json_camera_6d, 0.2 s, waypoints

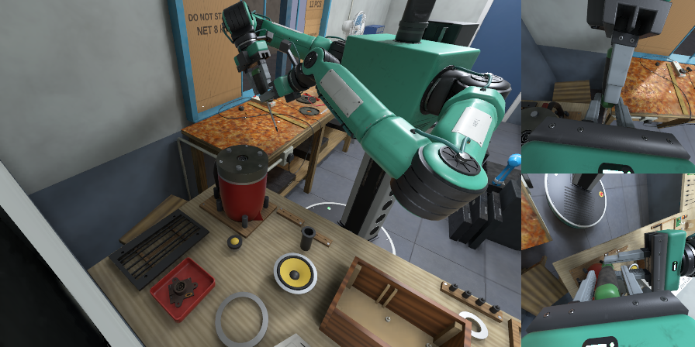R 6 -270 748, 35 90 24, 65 -5 -76, 48. L 21 -244 749, -62 10 78, 68 -42 60, 26. Base. Camera 602, 4 -79 -61
{"right": {"position": [0.006, -0.270, 0.748], "rotation": [0.676, -0.425, 0.601, 0.646, -0.051, -0.762], "gripper": 0.048}, "left": {"position": [0.021, -0.244, 0.749], "rotation": [-0.391, -0.900, -0.194, 0.680, -0.424, 0.598], "gripper": 0.026}, "base": [0.000, 0.000, 0.000]}

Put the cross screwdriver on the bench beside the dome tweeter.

{"right": {"position": [-0.002, -0.289, 0.742], "rotation": [0.676, -0.425, 0.602, 0.646, -0.051, -0.762], "gripper": 0.048}, "left": {"position": [0.021, -0.244, 0.749], "rotation": [-0.391, -0.900, -0.194, 0.680, -0.424, 0.598], "gripper": 0.000}, "base": [0.000, 0.000, 0.000]}
